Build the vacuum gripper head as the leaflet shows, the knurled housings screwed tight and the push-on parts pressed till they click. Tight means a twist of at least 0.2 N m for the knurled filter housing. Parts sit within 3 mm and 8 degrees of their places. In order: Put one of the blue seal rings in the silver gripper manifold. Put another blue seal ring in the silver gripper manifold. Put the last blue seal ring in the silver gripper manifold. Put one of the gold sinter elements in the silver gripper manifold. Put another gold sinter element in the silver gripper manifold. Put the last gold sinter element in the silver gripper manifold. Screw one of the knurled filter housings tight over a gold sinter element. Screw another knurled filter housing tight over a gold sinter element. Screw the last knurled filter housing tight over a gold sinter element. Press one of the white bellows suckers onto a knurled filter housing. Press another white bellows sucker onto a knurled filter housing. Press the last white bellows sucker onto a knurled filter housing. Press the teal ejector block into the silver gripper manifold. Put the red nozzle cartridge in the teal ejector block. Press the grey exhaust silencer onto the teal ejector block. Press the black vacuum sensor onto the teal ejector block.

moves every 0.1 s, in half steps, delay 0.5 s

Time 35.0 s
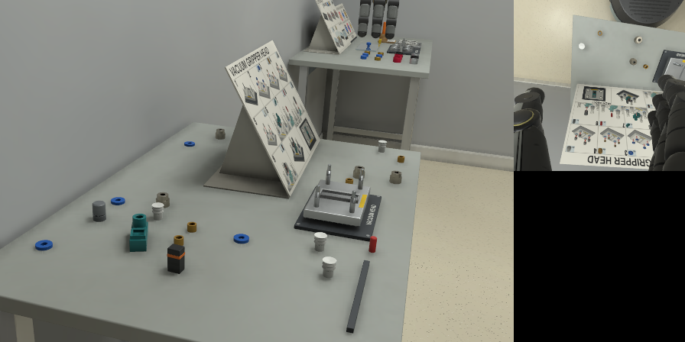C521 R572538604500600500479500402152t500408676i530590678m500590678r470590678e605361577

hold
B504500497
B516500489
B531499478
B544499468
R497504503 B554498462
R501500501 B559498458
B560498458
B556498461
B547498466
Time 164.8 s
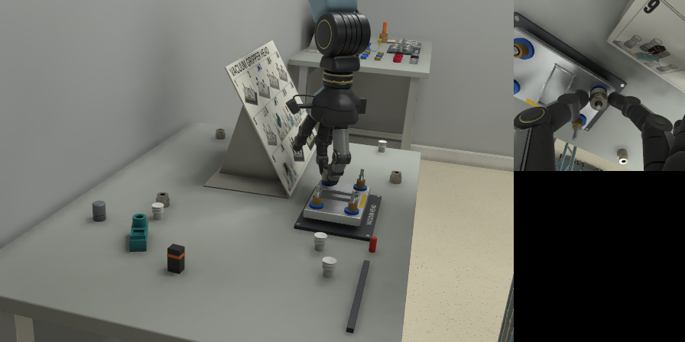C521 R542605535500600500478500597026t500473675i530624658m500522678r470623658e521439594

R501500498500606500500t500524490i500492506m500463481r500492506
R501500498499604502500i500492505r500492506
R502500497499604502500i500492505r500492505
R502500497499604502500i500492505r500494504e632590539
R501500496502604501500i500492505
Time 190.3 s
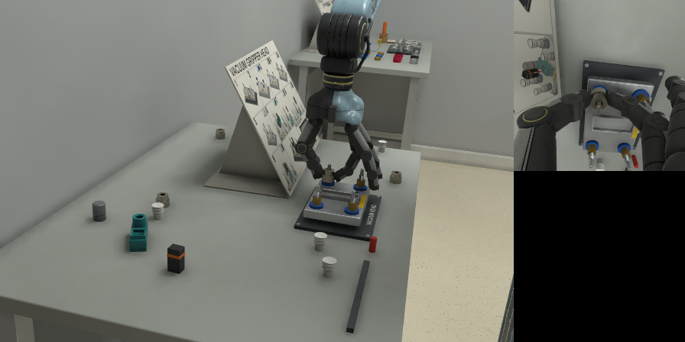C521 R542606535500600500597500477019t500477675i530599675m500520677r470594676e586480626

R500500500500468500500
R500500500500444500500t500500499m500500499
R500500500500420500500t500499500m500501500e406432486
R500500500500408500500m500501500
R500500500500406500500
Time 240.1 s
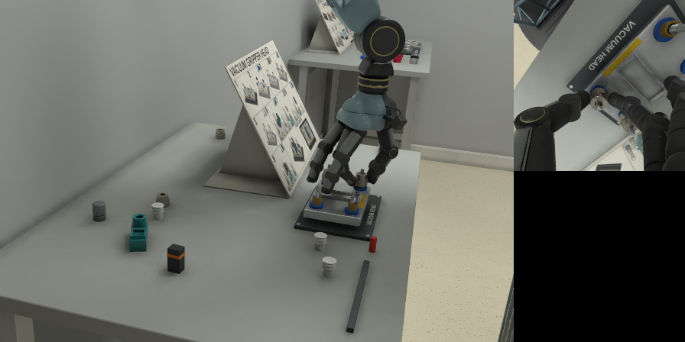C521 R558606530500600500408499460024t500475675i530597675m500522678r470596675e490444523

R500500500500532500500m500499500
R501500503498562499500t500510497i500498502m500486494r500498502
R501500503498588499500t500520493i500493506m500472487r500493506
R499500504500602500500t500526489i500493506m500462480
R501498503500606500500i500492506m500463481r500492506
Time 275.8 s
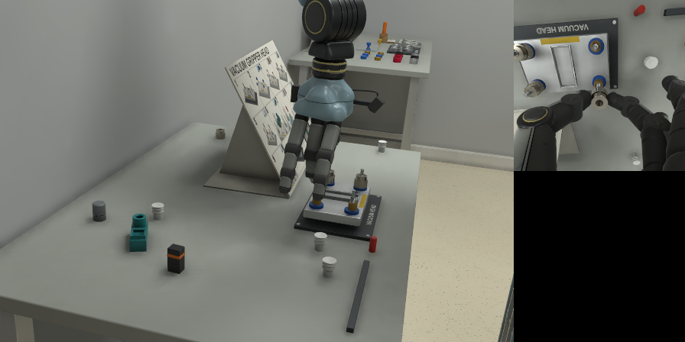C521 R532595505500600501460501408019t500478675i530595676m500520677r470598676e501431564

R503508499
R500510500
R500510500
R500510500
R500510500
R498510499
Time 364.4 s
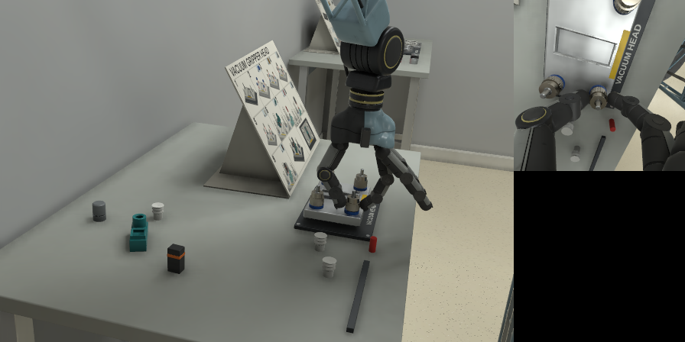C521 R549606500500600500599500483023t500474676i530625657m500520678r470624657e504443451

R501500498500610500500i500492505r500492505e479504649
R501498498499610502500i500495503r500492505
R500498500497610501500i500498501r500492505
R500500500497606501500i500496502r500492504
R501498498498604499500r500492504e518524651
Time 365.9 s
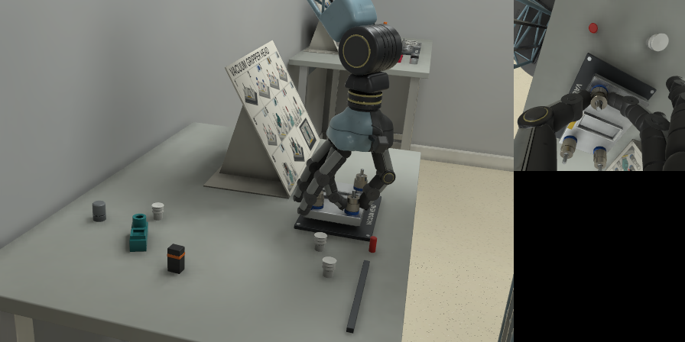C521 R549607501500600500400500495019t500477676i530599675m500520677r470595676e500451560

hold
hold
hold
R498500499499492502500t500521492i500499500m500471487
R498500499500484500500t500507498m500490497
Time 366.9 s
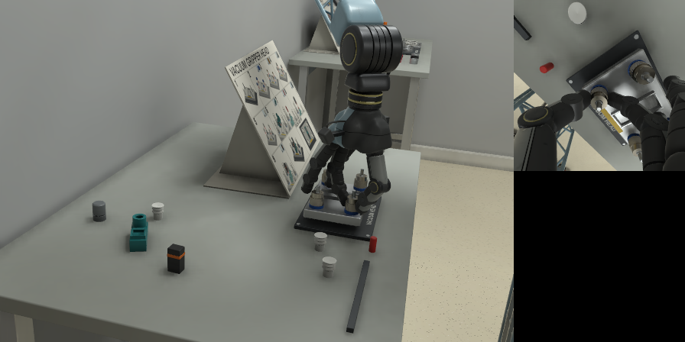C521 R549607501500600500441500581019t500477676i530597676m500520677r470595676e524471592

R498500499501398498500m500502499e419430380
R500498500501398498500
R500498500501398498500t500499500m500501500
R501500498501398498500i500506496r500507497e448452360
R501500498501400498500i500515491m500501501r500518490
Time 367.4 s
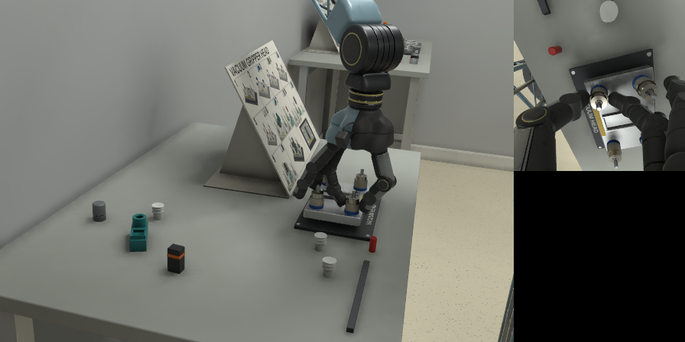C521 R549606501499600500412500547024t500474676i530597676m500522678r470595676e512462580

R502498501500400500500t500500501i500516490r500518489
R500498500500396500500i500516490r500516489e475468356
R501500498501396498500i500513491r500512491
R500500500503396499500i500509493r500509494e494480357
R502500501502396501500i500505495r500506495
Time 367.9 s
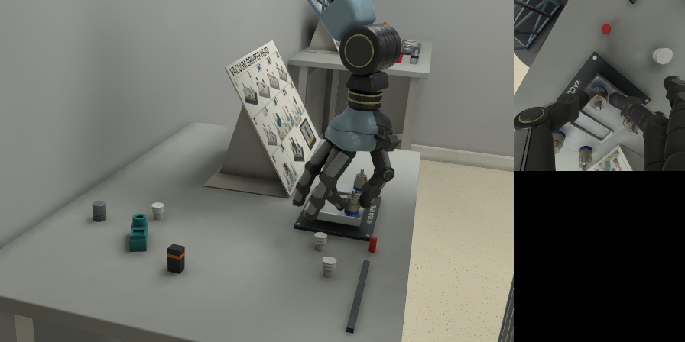C521 R549607500500600500410500457028t500472675i530598675m500524677r470596676e494446546

R502500501502394501500i500503497r500503497
R500498500502394501500i500503498r500502498
R501498498503396499500i500505496e526500362
R502500501503396499500i500503497
R501500503500396500500
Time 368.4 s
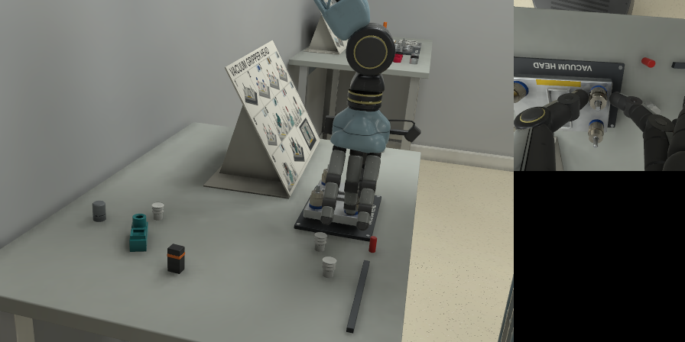C521 R549607500500600500481500402030t500472676i530621660m500525678r470621660e489439511

R500500500500396500500
R500500500502396501500
R502502501502412501500e559530385
R502500501502436501500
R499500502502464501500
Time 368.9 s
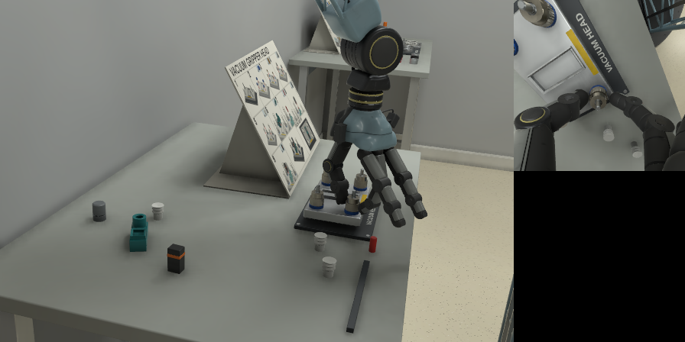C521 R549606500500600500570500429029t500472676i530624657m500525678r470624657e494438476

hold
R502500501500498500500
R502500501
Rt500501500
R500500500500504500500t500505500m500496500
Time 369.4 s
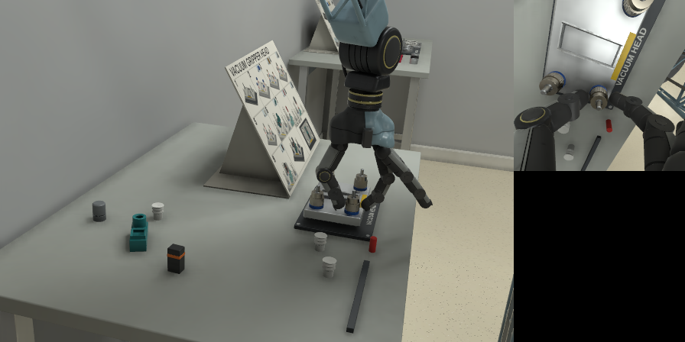C521 R549606500500600500600500504029t500472676i530624657m500525678r470624657e507444446

R500500500500506500500t500506500m500495500
R500500500500514500500t500506500m500495500
R500500500500526500500t500502500m500499500
R502500501500550500500t500511496i500497503m500484494r500497503
R502500501500578500500t500521491i500493506m500470486r500493506e447476599
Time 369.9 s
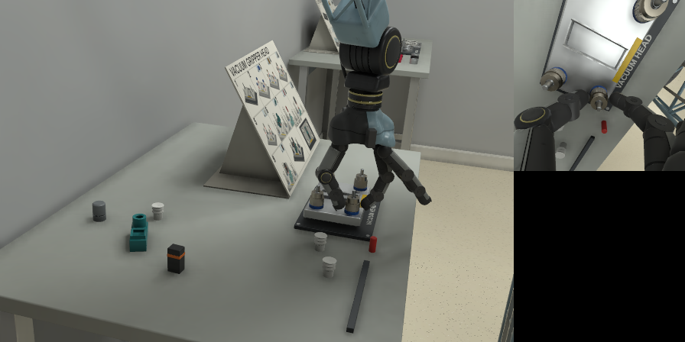C521 R549606500500600500599500511029t500472676i530624657m500525678r470624657e509445443

R500500500500600500500t500527487i500493506m500461480r500493506
R500498500500608500500i500492506m500463480r500492506
R501498498500608500500t500527487i500492506m500462480r500492506
R501498498498608499500t500527488i500492506r500492506e461490647
R500498500497608501500i500492505r500492505
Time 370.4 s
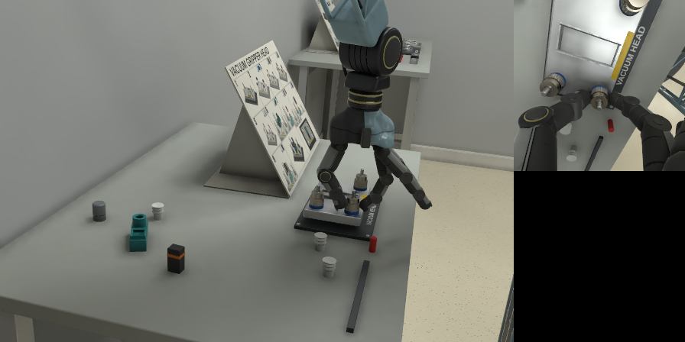C521 R549606500500600500599500490022t500476677i530624658m500521678r470624657e505443450

R500498500497608501500i500492505r500492505e476500652
R501498498500608500500i500493504r500492505
R501498498500608500500i500493504r500492505e493508649
R501498498498606499500
R500498500497604501500
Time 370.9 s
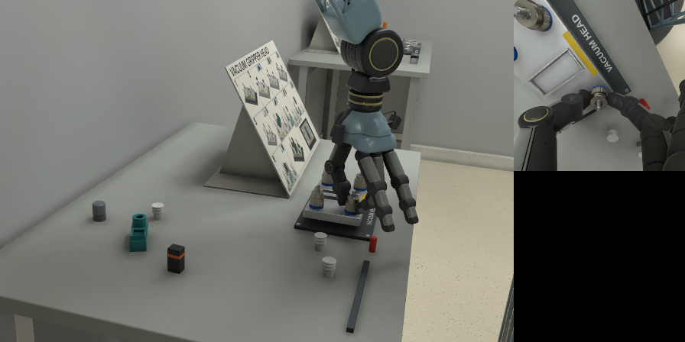C521 R549607500500600501550501413019t500477676i530612667m500520677r470612667e492438482

R500498500497604501500i500497501
R501498498499604502500e532538648
R498498499500602500500i500497501
R498498499500600500500i500496501e552550642
R498498499499594502500
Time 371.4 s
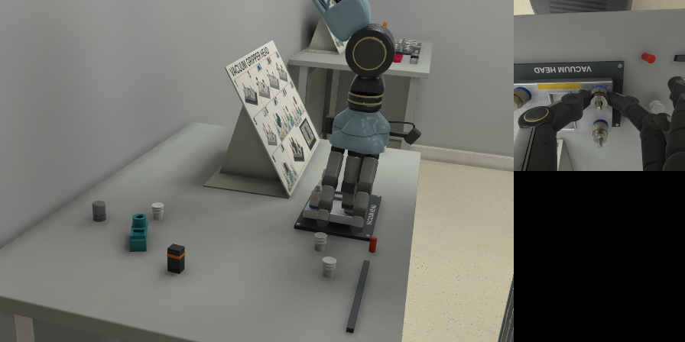C521 R549607500500600501455501411019t500477676i530601674m500520677r470600674e489440519

R500498500499576502500
R501498496497556501500
R498500492497536501500
R497500493499522502500
R499500497499514502500
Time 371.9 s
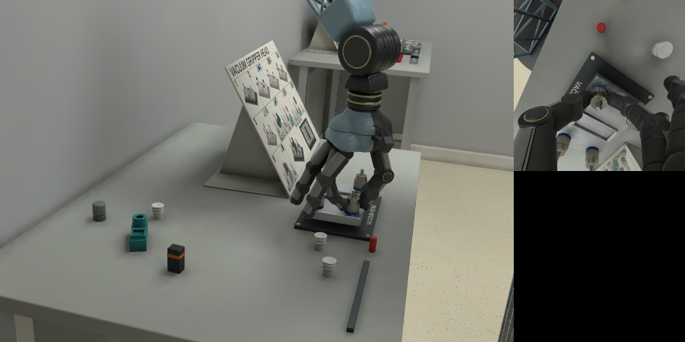C521 R549607501501600501401501483020t500477676i530596676m500520677r470599675e498450555

R499500497500514500500
R499500497500516500500
R500500500500496500500
hold
hold
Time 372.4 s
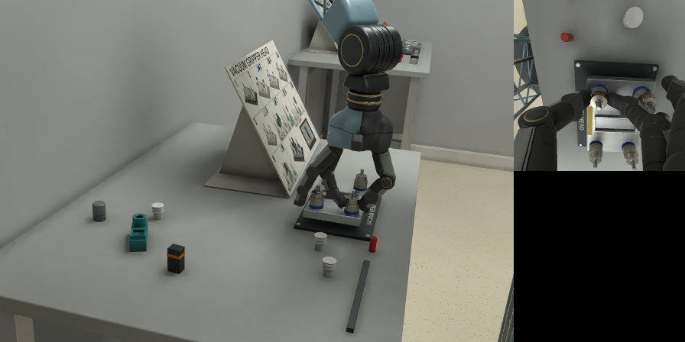C521 R549607501500600500405500530019t500477676i530594676m500520677r470599675e507458573

hold
R500500500
Rt500518493m500475489
Rt500504498m500494498
R500498500t500499500m500500501
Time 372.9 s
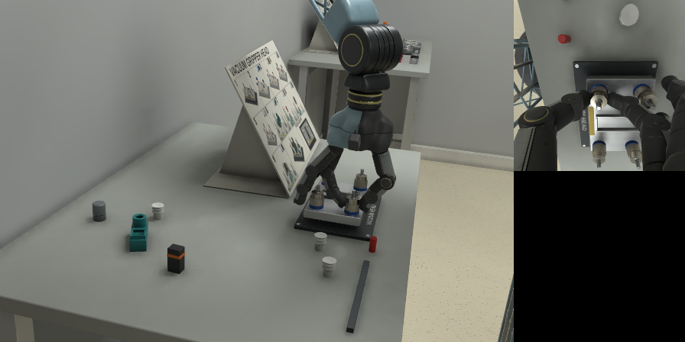C521 R549607501500600500406500533019t500477676i530594676m500520677r470599675e508458574

Rm500500499
Rt500499500m500500499
R500498500
R500494500t500497500i500504498m500503500r500503498
R500484500t500494499i500514493m500507500r500512492
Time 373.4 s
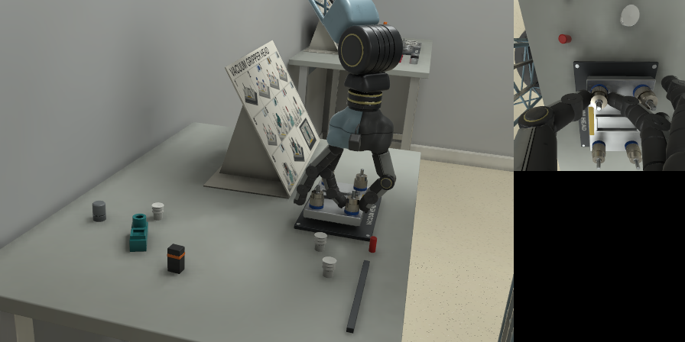C521 R549607501500600500406500533021t500477676i530594676m500520678r470599675e508458574

R500474500i500517491r500518488
R500460500t500497500i500520488r500516489e500468507
R496452495t500499500i500514491m500501500r500513491
R486448481501498503500i500511491r500509493
R470454461i500507494m500500501
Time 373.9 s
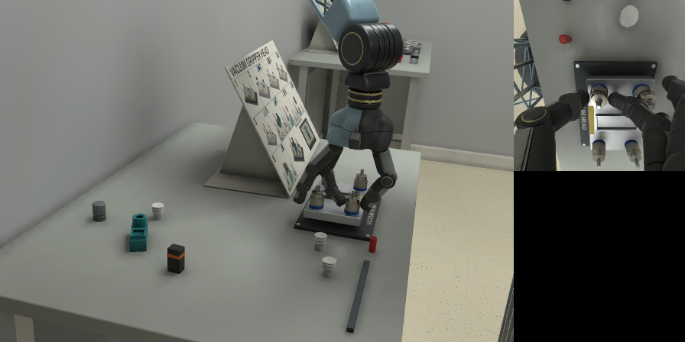C521 R549606501500600500406500533027t500473676i530596675m500524677r470601674e508458574

R454468439502498504500i500505496r500502498e467472445
R446488426502498504500r500503497
R444508425501496506500i500501499
R450524434501496506500e472520434
R465538451e485538454
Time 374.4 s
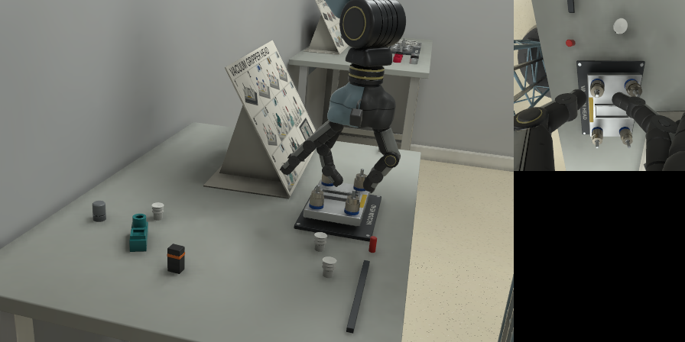C521 R547594498499600500405499533036t500469676i530620661m500529677r470623659e506449574

R478548471
R489546488499500502500
R498536496
hold
R502504501
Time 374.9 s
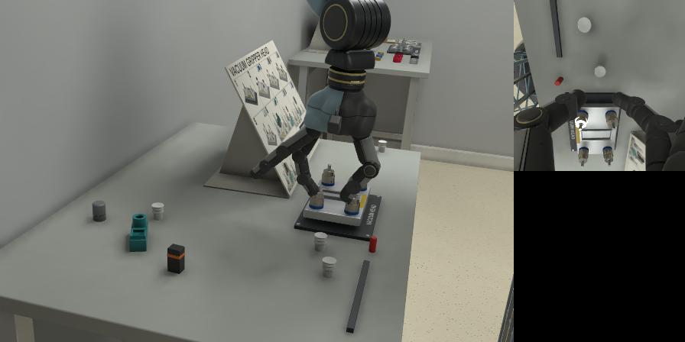C521 R534595481495600502405495530037t500469676i530624657m500529678r470622659e498447557

hold
hold
R500510500
R502522501
R502532501
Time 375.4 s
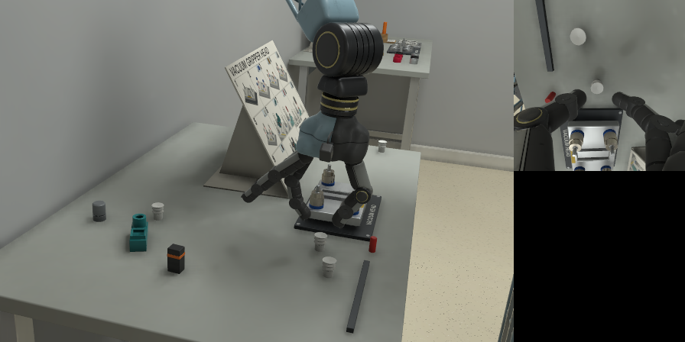C521 R532603478495600502405495530037t500469676i530625657m500529678r470622659e497455552

R500534500e506534499
R500534500
R500530500
R500522500
R501514498
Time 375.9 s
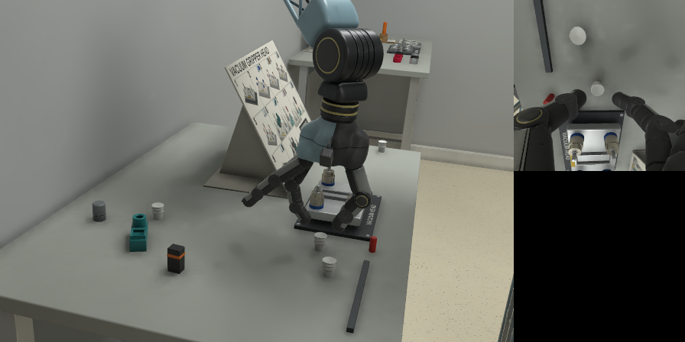C521 R532606478495600502405495530037t500469676i530625657m500529678r470622659e497457552

R500506500
hold
hold
hold
R500500500t500503500m500496500r500503497
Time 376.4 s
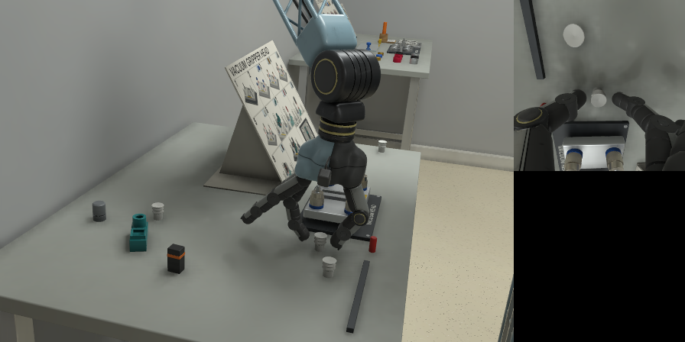C521 R532614478495600502405495530037t500469676i530625657m500529678r470622659e498464551

Rt500505500m500494500
R502502501m500494500
Rt500505500m500494500r500503497
R500500500t500505500m500494500
Rt500505500m500494500
Rt500505500m500494499
Rt500504499i500499501m500493497
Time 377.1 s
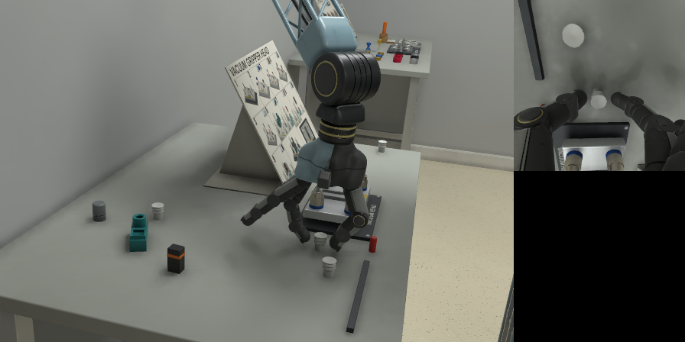C521 R532615478495600502405495530031t500471676i530625657m500526678r470622660e498465551

R500498500t500513495i500494505m500478490r500501499
R501494498t500522490i500493506m500465482r500497503
R503482499t500525488i500492506m500462479r500493505
R502470501t500525488i500492506r500492506
R502454501i500492506r500492506e498466511
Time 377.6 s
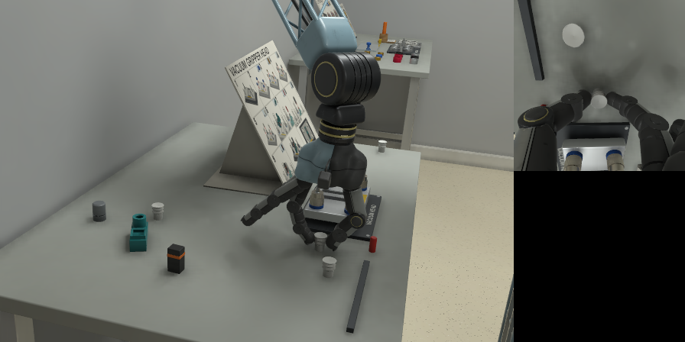C521 R532615478495600502405495530018t500477676i530625657m500519679r470621660e498465551

R501440503t500524489i500492505r500492505e498454511
R501420510i500492505m500462479r500494504e498432518
R501408520i500492505e502418526
R503408543i500492505r500496502
R501420563i500492504r500497502
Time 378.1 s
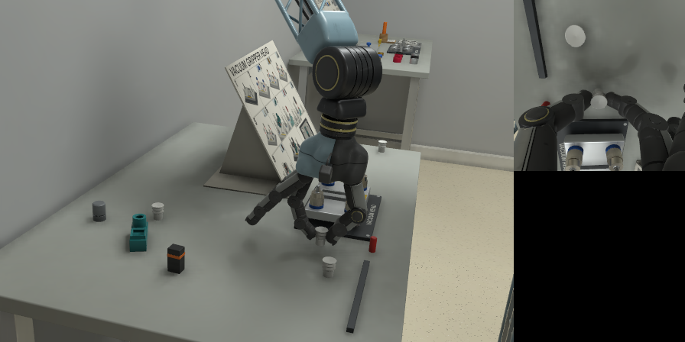C521 R532612478495600502405494530015t500479675i530617663m500517677r470615665e498462551

R502452585i500493504r500497502
R501486597i500494503r500497501e539452579
R501516589r500499500e539488571
R503532569r500499500
R502538537r500497502
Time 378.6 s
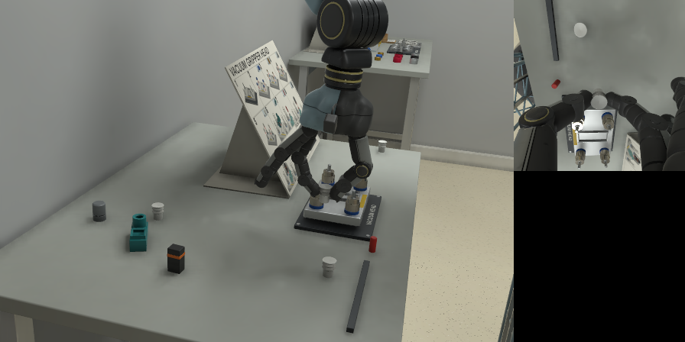C521 R533593481494600501405494530014t500479675i530605671m500517677r470606671e498444558

R498536513502500501500
R499524502
R500510500r500499500
hold
hold
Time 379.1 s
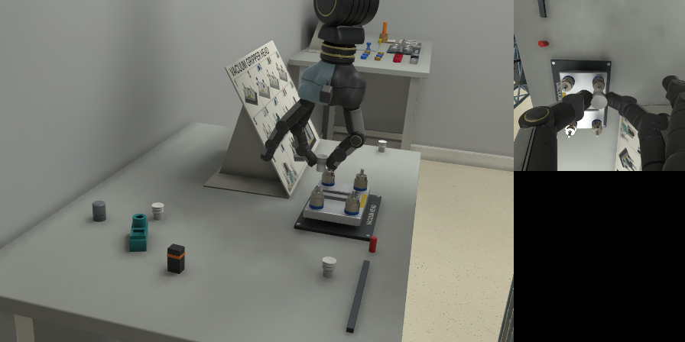C521 R533588504495600501405495530014t500479675i530595676m500517677r470602673e507434575

R500502500r500498500
R500506500
R500510500r500497501
R501512498
R501512498
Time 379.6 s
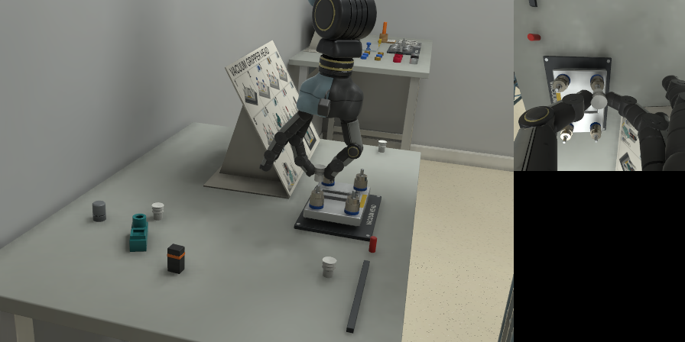C521 R533593505494600502405494530014t500479675i530595676m500517677r470598675e507438575

R500512500
R500512500
R500512500
R500510500
R500510500
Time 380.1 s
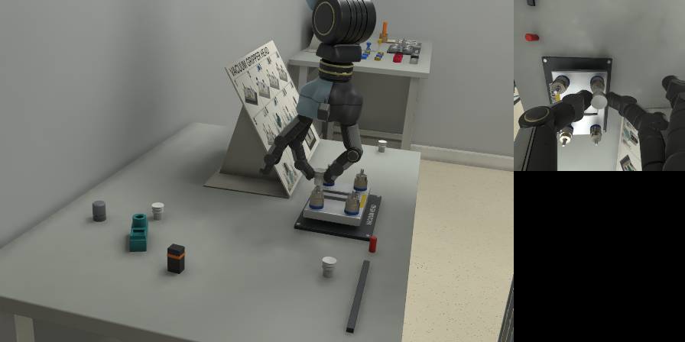C521 R533595505494600502405494530014t500479675i530595676m500517677r470595676e507440575

R500512500e503512507
R500512500e506518506
R501514498e502516504
R500500500e498498496
Re498496499
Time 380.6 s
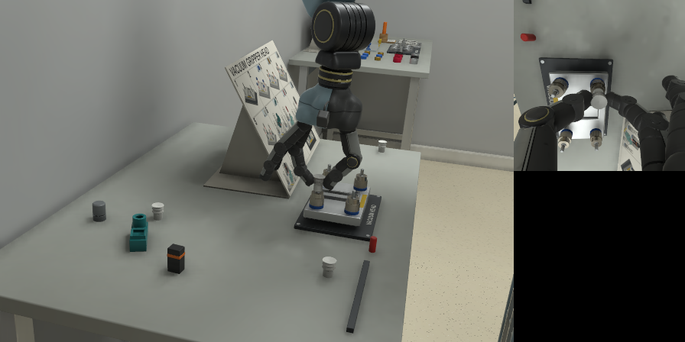C521 R533598505494600502405494530014t500479675i530595676m500517677r470595676e507443575

hold
hold
hold
hold
R501500498t500515494m500476489
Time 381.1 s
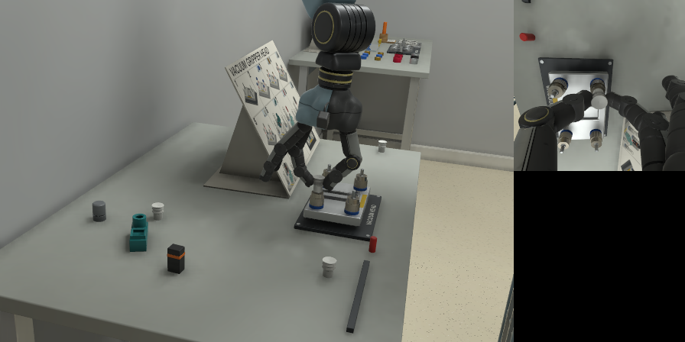C521 R533599505494600502405494530014t500479675i530595676m500517677r470595676e507444575

R501498498t500503499m500495499
Rt500499500m500500501
Rm500500499
Rt500499499m500500499
R500496500t500499500m500500499
R500486500t500496500m500503500
R501474498t500491501i500513493m500509500r500514493
R501460491500498500500i500517491m500509500r500517491
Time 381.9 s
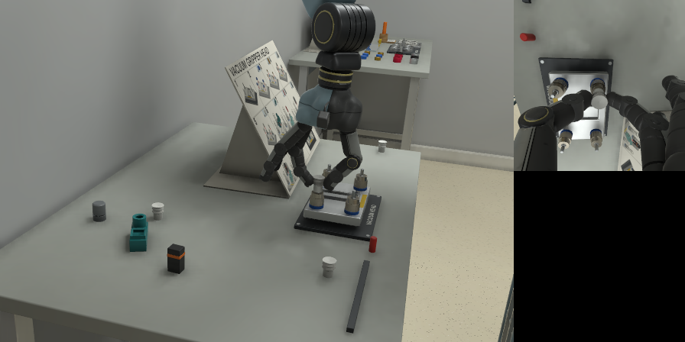C521 R533598505494600502405494530018t500478675i530595676m500519679r470595676e507444575

R500452478500496500500t500495501i500520487m500506500r500517490
R501460448500492500500i500515489m500502500r500516489e476476456
R501474419500486500500i500512490r500513490e462494427
R503488397501484498500i500508493r500509493e452512402
R502494388501482498500i500505496e453516393
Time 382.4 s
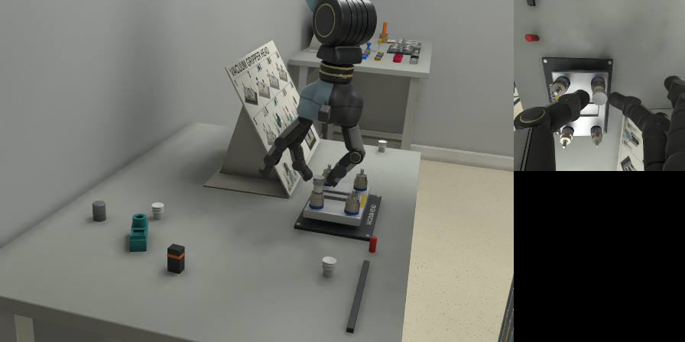C521 R533595505494600502405494530030t500472675i530602673m500525678r470602673e507441575

R503500387500482500500r500504496
R501504390500482500500r500503497
R500520395500482500500r500503497
R501538405498484499500r500504496e482546404
R503552430498488499500e491558434
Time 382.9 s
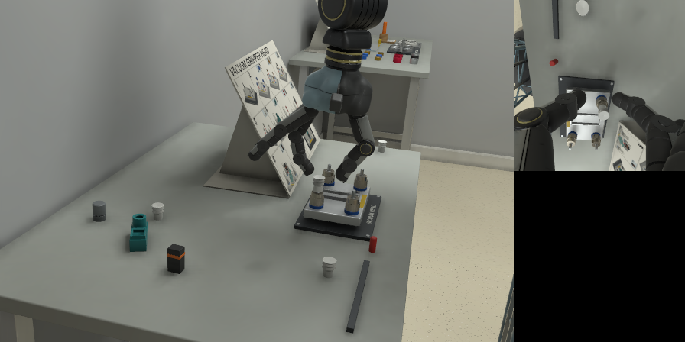C521 R533587487494600501402494520037t500469676i530623658m500529678r470622660e500436561

R500558460e499562458
R499554483499496502500e502552479
R500544493
R500524500
R501508503
